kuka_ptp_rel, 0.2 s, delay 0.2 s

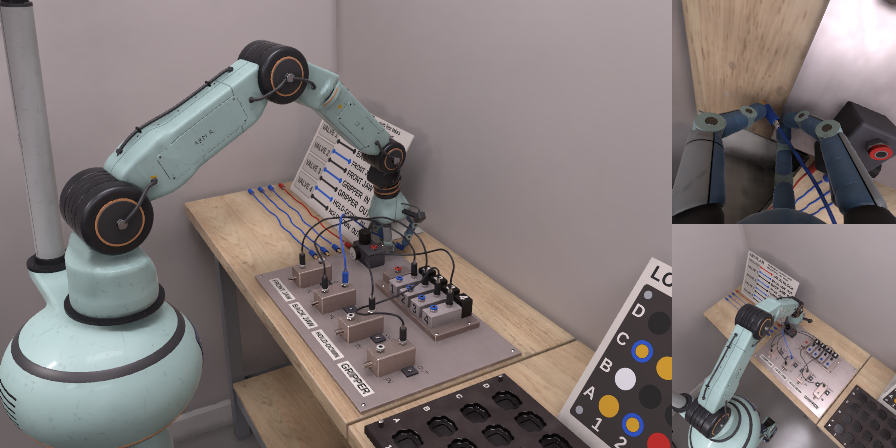R joints -2 52 78 6 34 -163, 643 38 18, 19 7 -98, -93 34 -15, 16, tips 0 -32 147, 7 4 146, -7 4 146. Torso joints 318. Camera -279 -1015 755, 53 73 -44, 81 -59 -2

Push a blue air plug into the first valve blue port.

PTP_REL {A1 -0.48, A2 -1.00, A3 2.26, A4 -2.81, A5 -3.57, A6 2.88}
GRIP(15.6)
